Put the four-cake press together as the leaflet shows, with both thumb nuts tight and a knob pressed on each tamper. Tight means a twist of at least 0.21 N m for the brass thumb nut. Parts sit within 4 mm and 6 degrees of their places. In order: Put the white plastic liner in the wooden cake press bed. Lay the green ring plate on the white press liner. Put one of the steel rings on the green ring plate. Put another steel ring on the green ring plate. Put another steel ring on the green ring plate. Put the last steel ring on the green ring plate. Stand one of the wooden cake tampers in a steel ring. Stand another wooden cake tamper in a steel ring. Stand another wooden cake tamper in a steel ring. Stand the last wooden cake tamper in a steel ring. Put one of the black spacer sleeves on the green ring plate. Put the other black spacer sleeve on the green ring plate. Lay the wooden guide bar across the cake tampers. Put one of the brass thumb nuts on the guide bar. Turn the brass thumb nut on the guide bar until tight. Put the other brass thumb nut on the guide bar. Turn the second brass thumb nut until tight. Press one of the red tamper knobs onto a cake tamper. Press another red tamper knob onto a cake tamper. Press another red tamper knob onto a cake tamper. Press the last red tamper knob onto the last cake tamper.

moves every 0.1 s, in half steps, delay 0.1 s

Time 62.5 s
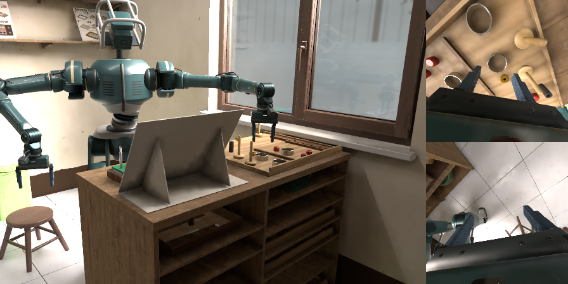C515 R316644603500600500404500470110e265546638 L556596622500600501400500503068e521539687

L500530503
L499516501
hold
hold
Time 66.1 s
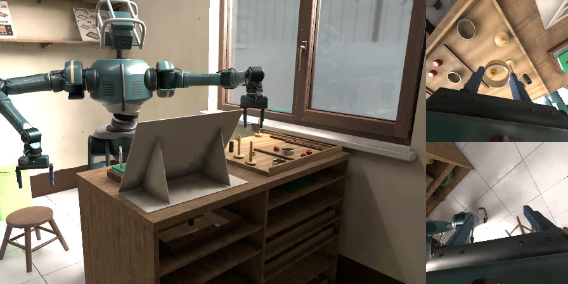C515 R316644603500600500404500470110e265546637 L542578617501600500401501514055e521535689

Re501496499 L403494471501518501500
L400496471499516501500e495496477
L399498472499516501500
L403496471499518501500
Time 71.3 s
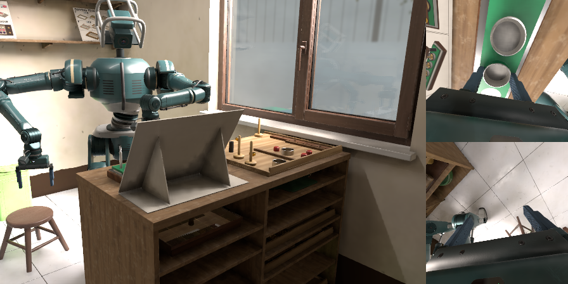C515 R316644603500600500404500470110e265545637 L444605578501600499430501571065e488545640

hold
hold
hold
hold
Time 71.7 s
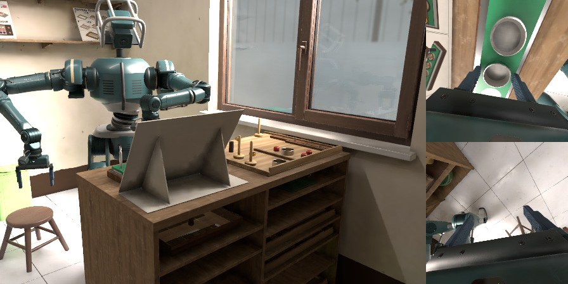C515 R316644603500600500404500470110e265545637 L444605578501600499430501571066e488545640

hold
L499486501
L500470503
L500452503e506470500
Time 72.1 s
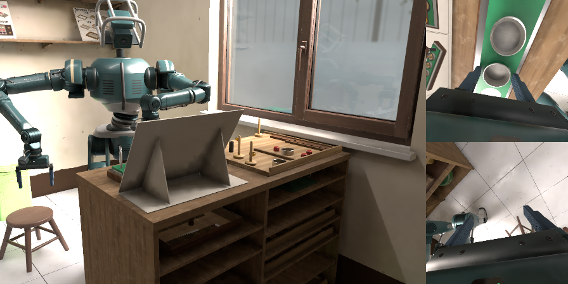C515 R316644603500600500404500470110e265545637 L444603579501600499430501571066e488544640

L504440504
L513424507
L521416513501500501505
L532424519501496501500
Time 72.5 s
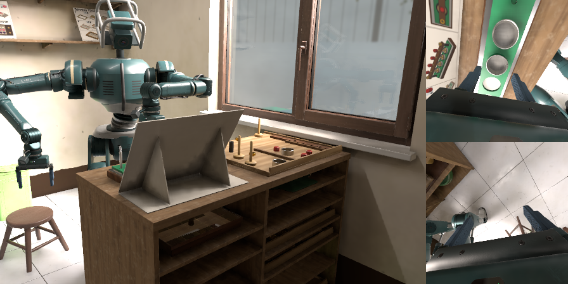C515 R316644603500600500405500470110e265546637 L446588580501600499430501571067e491536641

L545440526500492500497
L557464537500484500500
L568484545500478500500
L577494548503476500500
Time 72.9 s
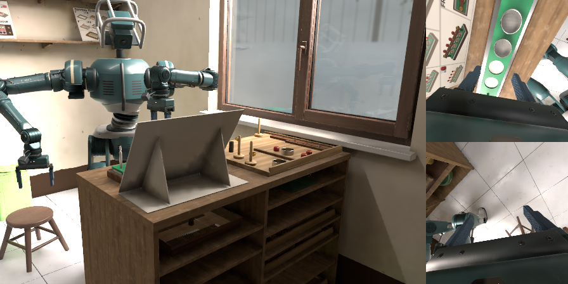C515 R316644603500600500404500470110e265546637 L454578585500600499425501566068e498532647

L581494547503476500500
L582496548500476500500
L581498550500474500500
L581498550500474500500
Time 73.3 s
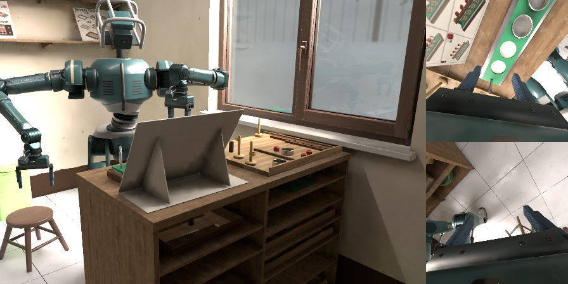C515 R316644603500600500404500470110e265546637 L474576598500600499413501550068e512533664

L578496547503476500500
L568498542503480500500
L557500537500482500500
L545500529500486500500
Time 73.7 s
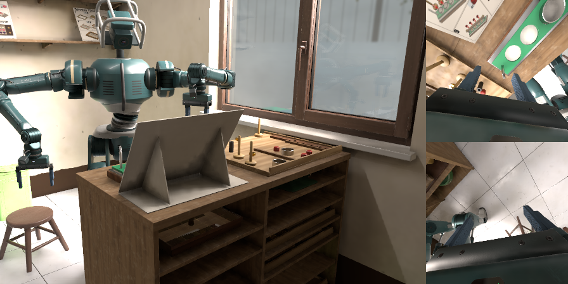C515 R316644603500600500404500470110e265546637 L489576608500600500406500534068e518534677

L532500522500490500500
L515500510
hold
L501500499
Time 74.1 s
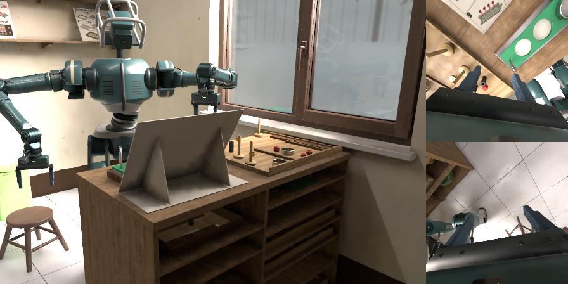C515 R316644603500600500404500470110e265546637 L495576611500600499404500528068e519534681

hold
B500500499
B498504493
B494510482
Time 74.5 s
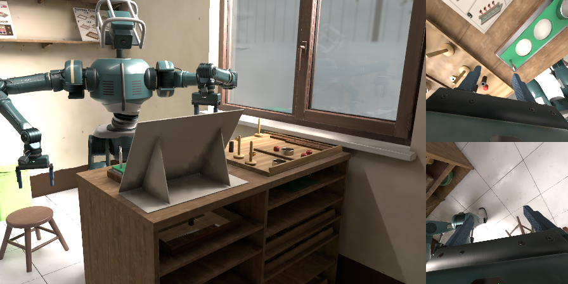C515 R315644604500600500404500471110e265546639 L495576611500600500404500529068e519534681

B490518468
B487525456
B485530447
B484533442
